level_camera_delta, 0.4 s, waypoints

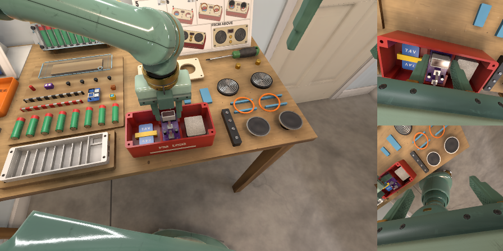R 214 158 236, 0 100 0, 99 0 -17, 110. L -53 378 269, 0 100 0, 99 0 17, 43. Base. Camera 446, 0 85 53, 100 0 0

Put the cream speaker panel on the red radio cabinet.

R500500500 L494471504500500500500
